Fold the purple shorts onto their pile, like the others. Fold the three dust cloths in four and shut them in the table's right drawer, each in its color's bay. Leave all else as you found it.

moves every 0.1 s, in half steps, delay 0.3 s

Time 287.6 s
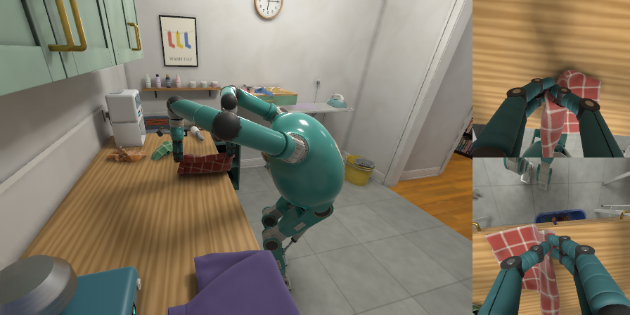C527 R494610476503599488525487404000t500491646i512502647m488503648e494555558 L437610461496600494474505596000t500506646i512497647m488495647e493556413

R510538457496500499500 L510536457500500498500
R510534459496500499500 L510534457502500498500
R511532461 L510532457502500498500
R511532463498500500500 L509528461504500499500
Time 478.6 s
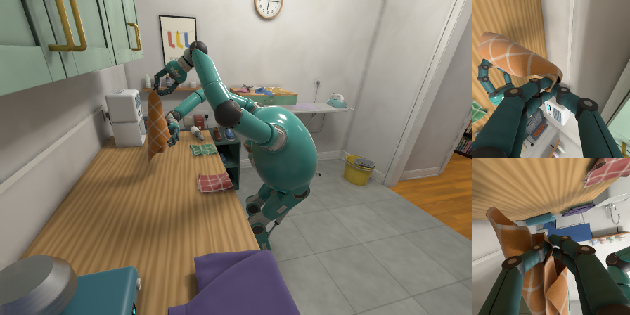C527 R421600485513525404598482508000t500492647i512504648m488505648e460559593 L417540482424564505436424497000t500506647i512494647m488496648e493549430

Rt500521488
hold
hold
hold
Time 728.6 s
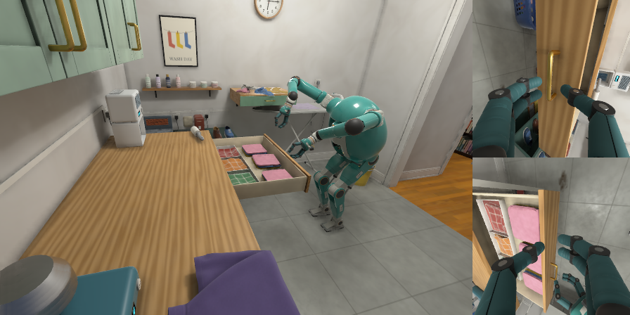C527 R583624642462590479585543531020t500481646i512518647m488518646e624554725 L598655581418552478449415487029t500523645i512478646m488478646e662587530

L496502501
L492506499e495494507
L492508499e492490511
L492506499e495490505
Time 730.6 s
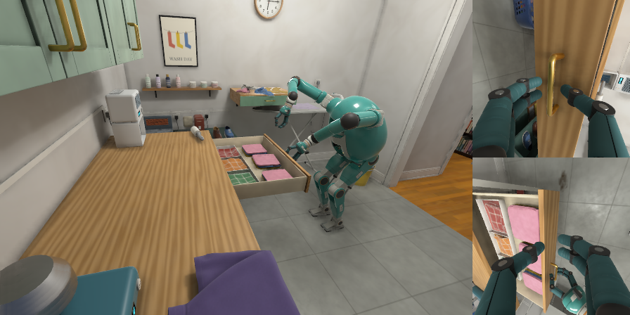C527 R583624642462590479585543531020t500481646i512518647m488518646e624554725 L590661578418553478449415487029t500523645i512478646m488478646e658582537

hold
Lt500501501
Lt500496500i500505500m500504500
L498500500
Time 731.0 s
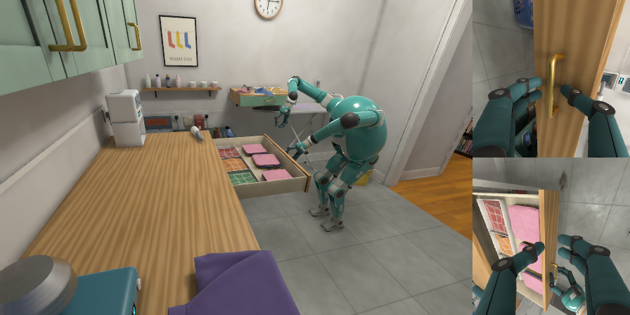C527 R583624642461590479585544531020t500481646i512518647m488518646e624554725 L590661578418553478449415487028t500523645i512478646m488478646e657582537

Lt500495500i500505500m500504500
Lt500496500i500505500m500504500
Lt500496500i500505500m500504500
Lt500496500i500505500m500504500
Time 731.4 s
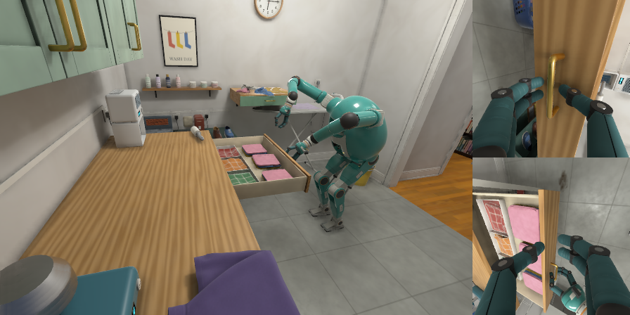C527 R583624642462590479585543531020t500481646i512518647m488518646e624554725 L589661578418553478449415487022t500520645i512481647m488481646e657582537

Lt500496500i500505500m500504500
Lt500496500i500505500m500504500
Lt500496500i500505500m500504500
Lt500496500i500505500m500505500
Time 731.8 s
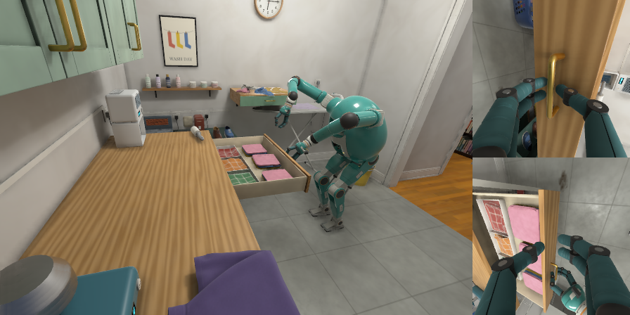C527 R583624642461590479585543531020t500481646i512518647m488518646e624554725 L589661578418553478449415487012t500515645i512487647m488485646e657582537

Lt500496500i500505500m500505500
Lt500496500i500504500m500505500
Lt500496500i500501500m500505500
Lt500492496i500507496m500506497
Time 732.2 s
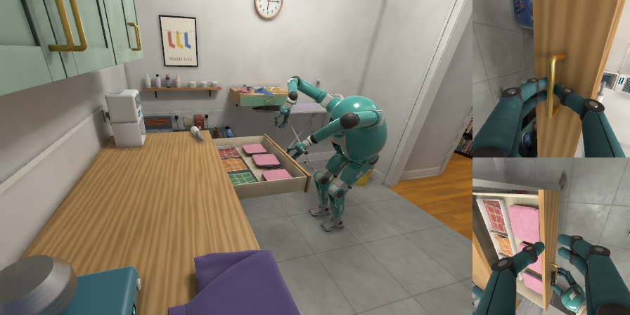C527 R583624642461590479585544531020t500481646i512518647m488518646e624554725 L589661578418553478449415487002t500510645i512492647m488490646e657582537

Lt500483490i500515492m500513493
Lt500475484i500522488m500519489
Lt500477485i500520489
Li500519490
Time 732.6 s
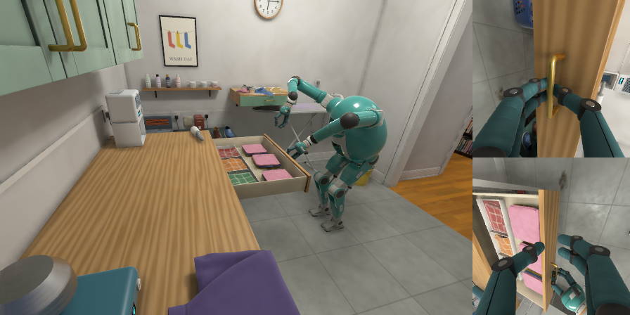C527 R583624642462590479585543531020t500481646i512518647m488518646e624554725 L589661578418553478449415487000t500507645i512495646m488494646e657582537

Lt500479487
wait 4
B501500500
B503500500
B505500500
B506500500
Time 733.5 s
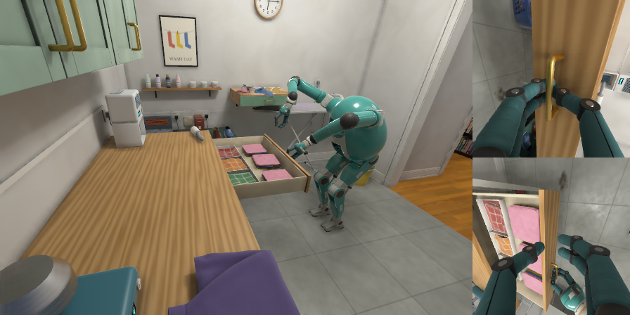C527 R583624642462590479585543531020t500481646i512518647m488518646e624554725 L588661578418553478449415487000t500503643i512498645m488497645e657583537

L504498501t500480487i500518490m500516491 B507500500
Li500518490 B507500500
B508500500
Lt500482488 B509500500
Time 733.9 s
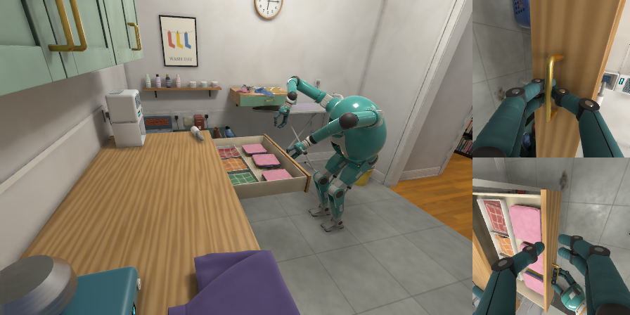C527 R581624642462590479585543531020t500481646i512518647m488518646e622554724 L588661578418553478449415487000t500501642i512498645m488498644e656583537

Lt500485491i500514493m500513494 B510500500
Lt500489494i500511495m500510496 B511500500
Lt500493496i500508496m500507497 B511500500
Lt500496498i500505498m500504498 B510500500
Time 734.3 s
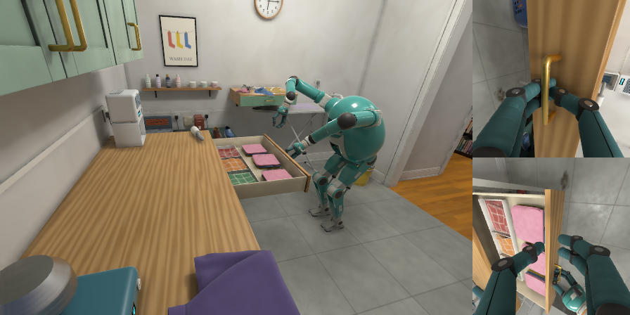C527 R578624641461590479585544531020t500481646i512518647m488518646e619554723 L586661577418553478448415487000t500501642i512499645m488498644e652582536

Lt500500501i500502499m500501499 B509500500
Lt500501501i500502500m500501500 B509499500
Lm500501500 B508499500
Lt500501500i500505498m500503499 B507500500
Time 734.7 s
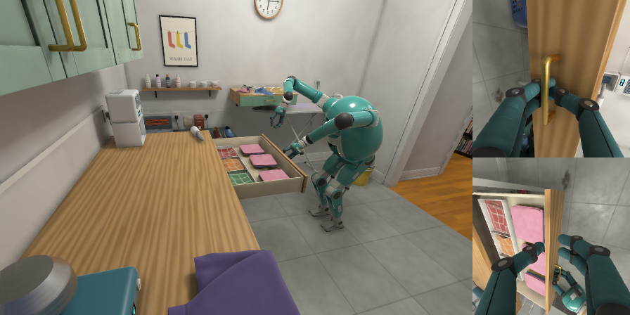C527 R573624639461590479585544531020t500481646i512518647m488518646e614554722 L581661576418553478448415487000t500501642i512498645m488497645e648582534

Lt500501501i500504499m500503499 B506500500
B505500500
B504500500
hold
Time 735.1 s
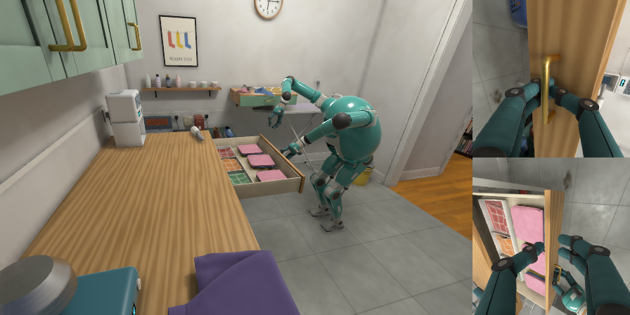C527 R570624639462590479585544531020t500481646i512518647m488518646e611554721 L577661575418553478448415487000t500501642i512496646m488495646e644582533

Li500504498
hold
Lt500499500i500505498m500504499 B501500500
Li500505498 B503500500
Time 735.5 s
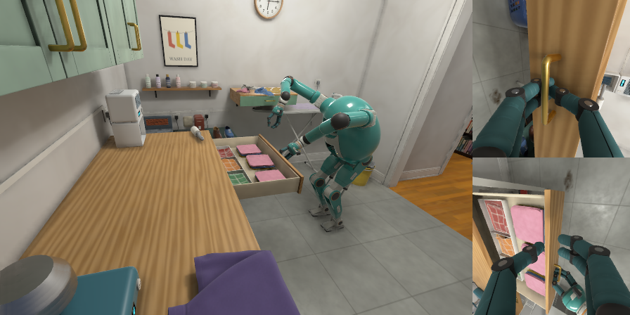C527 R568624638462590479585543531020t500481646i512518647m488518646e609554721 L575661574418553478448415487000t500501643i512496647m488495646e643582533

Lt500498499i500506497m500505498 B504500500
Lt500501501i500504499m500503499 B505500500
B506500500
B506500500
